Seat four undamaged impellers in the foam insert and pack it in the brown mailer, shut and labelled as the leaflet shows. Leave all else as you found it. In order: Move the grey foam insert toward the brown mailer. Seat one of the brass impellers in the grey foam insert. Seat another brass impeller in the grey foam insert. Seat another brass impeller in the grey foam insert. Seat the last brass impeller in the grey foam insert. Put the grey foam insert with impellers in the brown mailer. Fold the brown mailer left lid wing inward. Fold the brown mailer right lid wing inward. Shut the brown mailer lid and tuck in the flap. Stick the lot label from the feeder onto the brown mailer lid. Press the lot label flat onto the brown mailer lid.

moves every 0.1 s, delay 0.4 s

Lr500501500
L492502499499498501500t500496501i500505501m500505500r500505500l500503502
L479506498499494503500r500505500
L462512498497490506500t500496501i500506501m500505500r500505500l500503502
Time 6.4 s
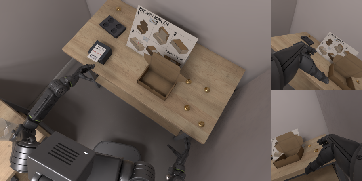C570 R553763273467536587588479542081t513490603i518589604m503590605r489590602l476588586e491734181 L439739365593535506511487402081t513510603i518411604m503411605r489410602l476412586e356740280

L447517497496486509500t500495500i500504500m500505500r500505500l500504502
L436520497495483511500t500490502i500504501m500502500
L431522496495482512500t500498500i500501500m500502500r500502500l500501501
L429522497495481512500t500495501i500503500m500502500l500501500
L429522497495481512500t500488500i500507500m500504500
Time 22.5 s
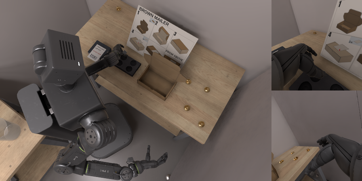C570 R526763262545536581589479460081t513490603i518589604m503590605r489590602l476588586e416734250 L479777424555580523539500408039t512496605i513426605m505464563r492466555l482467550e395756362

L488493572502496497500e506494543
L488493572502496498500e507492543
L488493572502496498500e508490543
L488493573501496497500
L488494572501497497500
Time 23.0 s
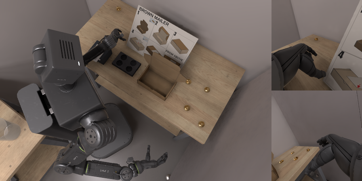C570 R526763262545536581589479460081t513490603i518589604m503590605r489590602l476588586e416734250 L475774453557577527543500410039t512496605i513426605m505464563r492466555l482467550e396755379

L488494572502497497500
L488494571502496497500e513483541
L488494570502496498500e514480541
L488494568502496498500
L488494566502497498500
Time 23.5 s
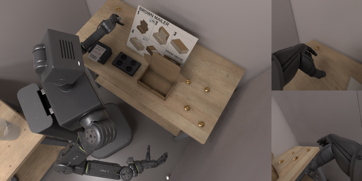C570 R526762262545537581589479460081t513490603i518589604m503590605r489590602l476588586e416734250 L471772481559575531547500412039t512496605i513426605m505464563r492466555l482467550e400752396

L489494559501497498500
L491495551501497498500
L494496535
L496497520
hold
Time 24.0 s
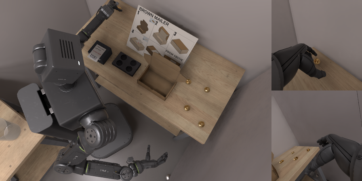C570 R526762263545537581589479460081t513490603i518589604m503590605r489590602l476588586e416734250 L467769509560572535550500414039t512496605i513426605m505464563r492466555l482467550e406744412

hold
hold
hold
hold
hold
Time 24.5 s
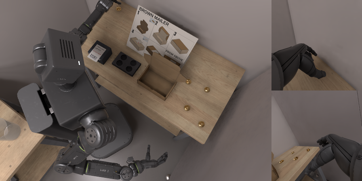C570 R526762263545537581589479460081t513490603i518589604m503590605r489590602l476588586e416734250 L465768521560571537552500415039t512496605i513426605m505464563r492466555l482467550e411738420

L500499497
hold
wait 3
R500501499 L500500499
R500506499e500506500 L500505499e498506501
R500515499e500515500 L500514499e498515501
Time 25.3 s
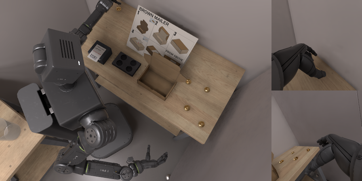C570 R526762263545537581589479460081t513490603i518589604m503590605r489590602l476588586e416734250 L465768520560571537552500415039t512496605i513426605m505464563r492466555l482467550e411738420

R500525499e500524501 L500524499e499523500
R500532499e501529502 L500531499e500528499
R500534499e501530502 L500533499e501529499
R500532499e501529501 L500530499e501529499
R500526499e499527499 L500525499e499528500
R500518499e498521497 L500516499e498524501
Re498513497
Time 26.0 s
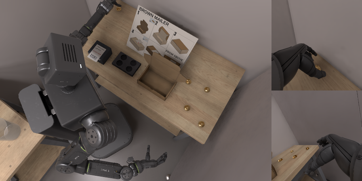C570 R526769263545537581589479460081t513490603i518589604m503590605r489590602l476588586e416740250 L465775520560571537552500415039t512496605i513426605m505464563r492466555l482467550e411744420

hold
R499501499
L500500499
hold
hold
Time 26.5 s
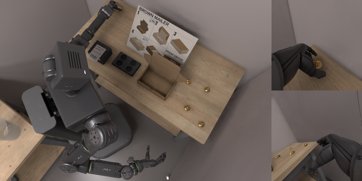C570 R526778263545537581589479460081t513490603i518589604m503590605r489590602l476588586e416750250 L465784520560571537552500415039t512496605i513426605m505464563r492466555l482467550e411754420

L499500500
L499505503t501496500i500505500
L498510507
L498514510t500496500i500505500
L498516511t500496500i500505500
L498516512i500505500
L497516511t500496500i500505500
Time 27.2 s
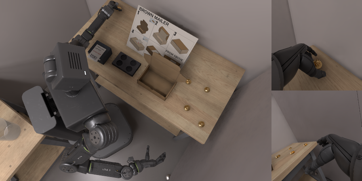C570 R526779263545537581589479460081t513490603i518589604m503590605r489590602l476588586e416750250 L465785520560571537552500415037t512495605i513427605m505464563r492466555l482467550e411754420

L498511507t500496500i500505500
L499506503t500496500i500505500
Lt500496500i500505500
Lt500496500i500505500
Lt500496500i500505500
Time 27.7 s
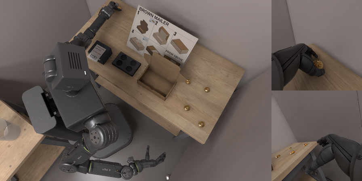C570 R526779263545537581589479460081t513490603i518589604m503590605r489590602l476588586e416750250 L464791525560571537552500415027t513489605i513435605m505464563r492466555l482467550e415752423

Lt500495500i500506500
Lt500495500i500502500
Lt500497500i500504499
Lt500493498i501509497m500500498r500500499l501500498
Lt501489497i502513496m500500497r500500497
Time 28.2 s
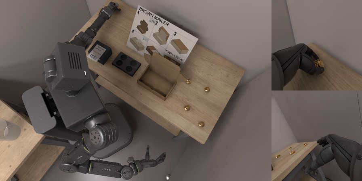C570 R526779263545537581589479460081t513490603i518589604m503590605r489590602l476588586e416750250 L464793526560571537552500415018t513483605i513442606m505464563r492466555l482467550e416751423

Lt501488497l501500498
Lt501487497i502512497m500500497r500500498l500500498
Lr500500498l500500498
Lm500500497r500500498l500500498
Lr500500498l500500498
hold
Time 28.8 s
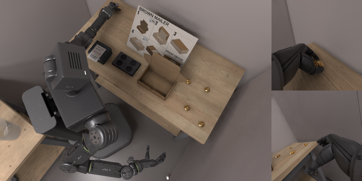C570 R526779263545537581589479460081t513490603i518589604m503590605r489590602l476588586e416750250 L464793526560571537552500415015t513482604i513445605m505464560r492466553l483467548e416751423

Lm500500497r500500498l500499498
hold
L499498500
Lm500499499r500499499l500499499
hold
hold
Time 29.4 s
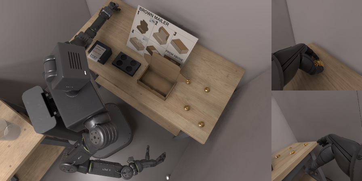C570 R526779263545537581589479460081t513490603i518589604m503590605r489590602l476588586e416750250 L464793526560571537552500415015t513481604i513445605m506463555r492466549l482466545e416751423

L500498499
R500495499e500495500 L500493499m500500499r500499499l500500499e499495500
R500487499e500487500 L500485499e499486500
R500477499e500478499 L500476499e499478500
R500470499e499472498 L500468499e498474500
R500468498e499470498 L500466498e498473500
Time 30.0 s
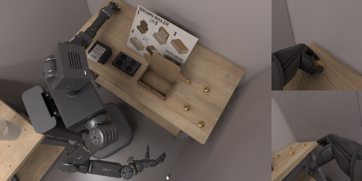C570 R526779263545537581589479460081t513490603i518589604m503590605r489590602l476588586e416750250 L464793526560571537552500415015t513481604i513445605m506463553r492465548l482465543e416751423

R500469498e499470498 L500467498e498472499
R500472498e500472501 L500471499e500472500
R500479499e502476504 L499478499e502473500
hold
hold
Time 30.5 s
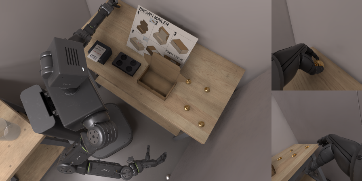C570 R526770263545537581589479460081t513490603i518589604m503590605r489590602l476588586e416742249 L464784526560571537552500415015t513481604i513445605m506463552r492465547l482465543e416743424

hold
L500498499
hold
hold
L502497485500502500500
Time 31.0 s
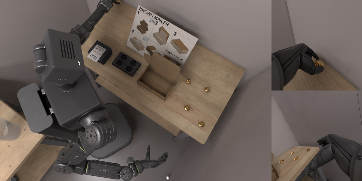C570 R526763263545537581589479460081t513490603i518589604m503590605r489590602l476588586e416734250 L464777526560571537552500415015t513481604i513445605m506463552r492465547l482465543e416734423

L504495470500504500500
L506493452500507500500
L507491439501510500500
L508490430501511499500e455523463
L509490426500512499500
L510491425500513499500
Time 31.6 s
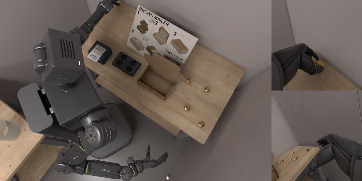C570 R526763263545537581589479460081t513490603i518589604m503590605r489590602l476588586e416734250 L465776522561571536551500414015t513481604i513445605m506463552r492465547l482465543e414737421

L511492425499513500500
L511493425500513500500
L511494425500513500500e471507465
L511495425500513499500e472505465
L510497426499512499500e474503466
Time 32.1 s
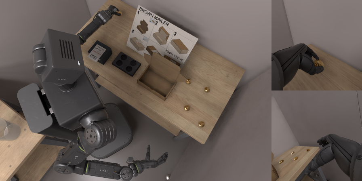C570 R526762263545537581589479460081t513490603i518589604m503590605r489590602l476588586e416734250 L468773495565571527538501407015t513481604i513445605m506463552r492465547l482465543e398746407

L510499425499512499500e477503465
L509501425499512500500
L509503425500513500500t502488498r499499500
L509505426500513500500
L508508426500513499500e483497460
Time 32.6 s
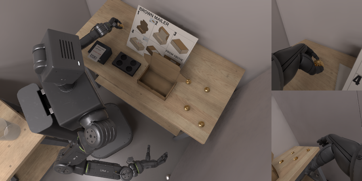C570 R526762262545537581589479460081t513490603i518589604m503590605r489590602l476588586e416734250 L472771465569571516522501403015t513481604i513445605m506463552r492465547l482465543e387749393

L507512427499512500500e484496460
L506517433499511499500e486495462
L505521444499509500500e490496466
L504523462500507500500e494497477
L502522479500504500500e496497491
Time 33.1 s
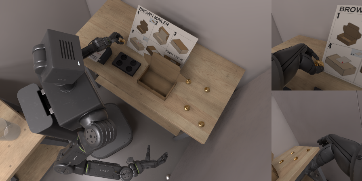C570 R526762262545536581589479460081t513490603i518589604m503590605r489590602l476588586e416734250 L475773436570571505506501400015t514481605i513445605m506463552r491464547l481465542e380750377

L501516492
L500509498
hold
hold
hold
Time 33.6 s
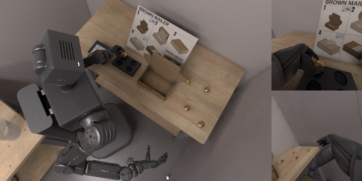C570 R526763262545536581589479460081t513490603i518589604m503590605r489590602l476588586e416734250 L477780418571571498497501400015t514481605i513445605m506463552r491464547l481465542e376748365

hold
hold
L501501501
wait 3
L500505500500500503500
L500510499500500506500
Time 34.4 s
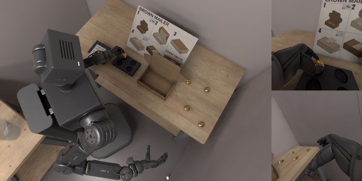C570 R526762262545536581589479460081t513490603i518589604m503590605r489590602l476588586e416734250 L477782418571571498496500400015t514481605i513445605m506463552r491464547l481465542e376748366

L500513499500500507500
L501513499500500506500
L501511500
L500510500
L500507500
L500504500
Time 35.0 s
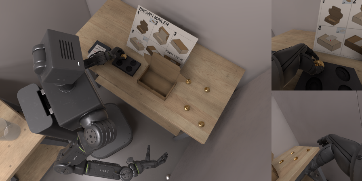C570 R526762262545536581589479460081t513490603i518589604m503590605r489590602l476588586e416734250 L477785418567574498496500400015t514481605i513445605m506463552r491464547l481465542e377749366

hold
hold
hold
Lt500491498i501509497
L500499500t500497499i500503499
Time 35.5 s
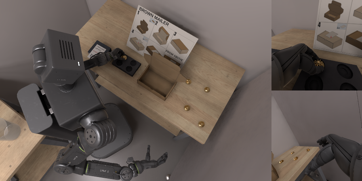C570 R526762262545536581589479460081t513490603i518589604m503590605r489590602l476588586e416734250 L477789418565576498496500400015t514481605i513445605m506463552r491464547l481465542e378750366

L500497500t500501500i500499500
L500494500t500501500i500499500
L500485500t500502500i500498500
L500474501t500502500i500498500e495498508
L502460502500502499500t500506500i500492500m500501503r500500501l500500501e493497517
L505449504500504498500t500510500i500488500m500500505r500502505l501502504e493496528
L510443508500508497500t500514500i500484500m500500506r500501503l500501503
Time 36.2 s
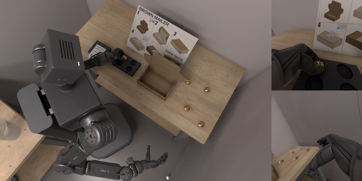C570 R526762262545536581589479460081t513490603i518589604m503590605r489590602l476588586e416734250 L477788418565576498496500400017t514483604i513443605m506463552r491464547l481465542e378750366

L514442511500512496500t499511500i500487500m500500505r501502504l501501505
L515448511499513496500t499506500m500500505r501502503
L514457510499512497500l501501503
L510472507500508498500r500500502
Ll500500501
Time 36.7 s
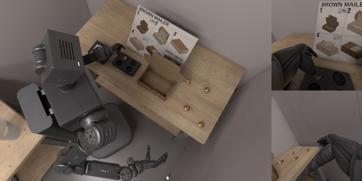C570 R526763262545536581589479460081t513490603i518589604m503590605r489590602l476588586e416734250 L478773419566575496493500400034t513493605i513430606m506463557r491465551l482466546e376748373

L502494501500502499500t500499500
Lr500499501
hold
hold
hold
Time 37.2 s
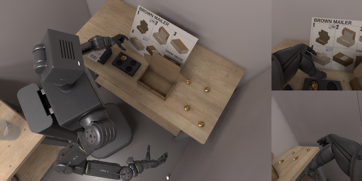C570 R526762262545536581589479460081t513490603i518589604m503590605r489590602l476588586e416734250 L483758422568572486480500402044t512499605i513423606m506463562r492467554l482467549e377746388

B499498507
B498495519
B498491533
B497488545
B496485557
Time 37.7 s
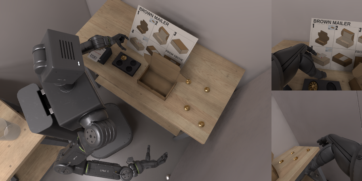C570 R526762262545537581589479460081t513490603i518589604m503590605r489590602l476588586e416734250 L483757422568572485479500402043t512498605i513423606m506463562r492466555l482467550e377746389

L501499499 B495482566
B495480572
B495480575
B495480577
B495480575
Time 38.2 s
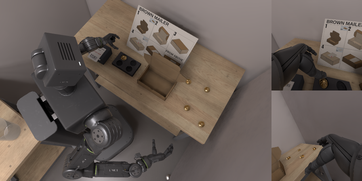C570 R535762273532537588594479475081t513490603i518589604m503590605r489590602l476588586e426734244 L467757424570572496494500400043t512498605i513423606m506463562r492466555l482467550e368746377

B495480571
B496482564
B496485556
B497489544
B497492532
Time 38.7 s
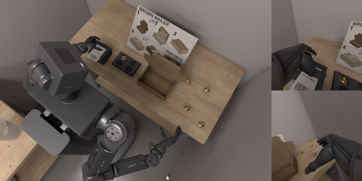C570 R545762295507536593598479501081t513490603i518589604m503590605r489590602l476588586e448734237 L439757421568572515522500402043t512498605i513423606m506463562r492466555l482467550e357746349

B499495518
hold
hold
hold
hold
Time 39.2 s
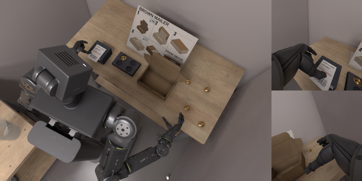C570 R549763309491536593596479518081t513490603i518589604m503590605r489590602l476588586e465734236 L422757416564572527538500408043t512498605i513423606m506463562r492466555l482467550e354746329

hold
hold
R505498500501502499500
R515494500502507496500e504504502
R532489499503515492500e509508504
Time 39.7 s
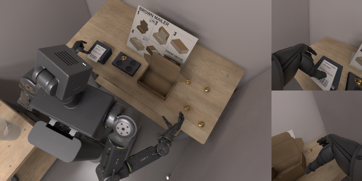C570 R549762309491537593596479518081t513490603i518589604m503590605r489590602l476588586e466734236 L422757416564572527538500408043t512498605i513423606m506463562r492466555l482467550e354746328

R550484496504524489500e514512507
R566484490503534489500e519517511
R575490483500541493500e523520515
R576502478496544501500e527522519
R568517476491543512500e528522522
R554531481487537522500e529522523
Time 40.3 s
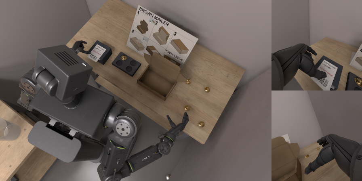C570 R557759309505534594596472506081t513490603i518589604m503590605r489590602l476588586e468736237 L422757416564572527538500408043t512498605i513423606m506463562r492466555l482467550e354746328

R536542489484527530500e529520523
R518545499484516533500e526517521
R505541507486507532500e523513519
R497531510490501527500e518509514
R495520509493498519500e513506509
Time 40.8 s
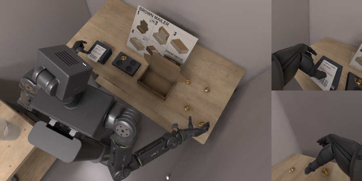C570 R587761300551540576586472457081t513490603i518589604m503590605r490590602l476588586e478744243 L422757416564572527538500408043t512498605i513423606m506463562r492466555l482467550e354746328

hold
hold
R499501500
hold
hold
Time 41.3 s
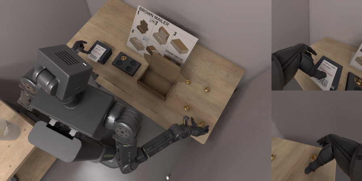C570 R590776301539569561586497448081t513490603i518589604m503590605r490590602l476588586e487749250 L422757416564572527538500408043t512498605i513423606m506463562r492466555l482467550e354746328

hold
Ri499500500m500493500r500498500
Ri497500500m500474495r500479500l501492504
Ri496500500m501456478r501454487l503466504
Ri496500500m502458461r502451465l506448486
Rm501476465r502470458l505458464
Rm500493484r501490471l502481464
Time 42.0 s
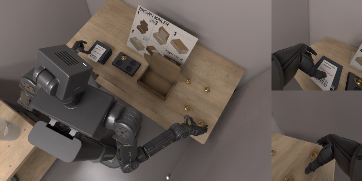C570 R589777302535572560586500449081t513490603i517589604m503588605r490589602l476588586e488749250 L422757416564572527538500408043t512498605i513423606m506463562r492466555l482467550e354746328

Rm500498494r500498489l500498479
Rm500500497r500500498
R500500500t500503501i500497501r500500496l501500497
R502503500t500504501i500495501e503499498
R504506500t500504501i500495501l500500499e506498496
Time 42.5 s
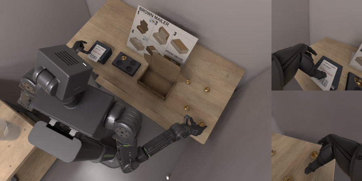C570 R589777302535572560586500449061t513489603i513588604m505537566r492534561l482532558e488749250 L422757416564572527538500408043t512498605i513423606m506463562r492466555l482467550e354746328

R506510499t500505501i500496500e509497495
R508513499t500506500i500500499e511497495
R509514499i500502499e512498496
R510515499t500504500i500503499e513498497
R510515499t500505500i500503498e512500500
